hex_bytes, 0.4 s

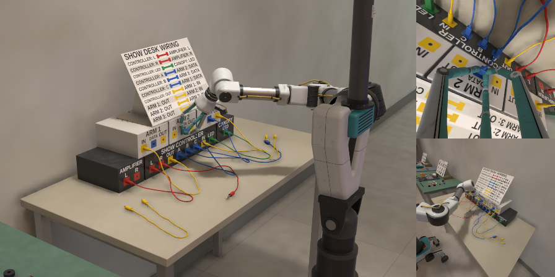R -88 801 2226, -51 81 29, -51 -1 -86, 6, tips 0 -21 197, 4 2 199, -3 2 199. Base. Camera 940, 0 35 94, 100 -1 0

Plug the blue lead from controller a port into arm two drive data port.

8388067DE800800800C37800800800800800800800800800800800800
